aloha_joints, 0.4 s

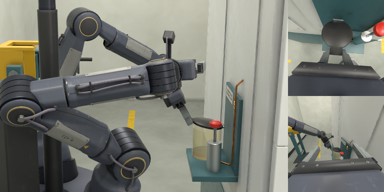R joints 19 -61 -17 129 50 67 94, 223 -246 1300, 87 49 -7, 49 -86 12, 110. L joints -54 39 -39 94 27 37 138, 524 -29 1038, 34 -34 -88, -71 -71 0, 40. Torso joints 530. Camera -739 -1077 1542, 68 69 -25, 71 -70 1
[-0.935, 0.689, -0.677, 1.635, 0.474, 0.649, 2.403, 0.36, 0.327, -1.056, -0.290, 2.247, 0.865, 1.171, 1.644, 1.00, 0.530]

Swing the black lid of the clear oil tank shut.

[-0.913, 0.710, -0.657, 1.656, 0.489, 0.617, 2.381, 0.32, 0.327, -1.056, -0.290, 2.247, 0.865, 1.170, 1.644, 1.00, 0.530]
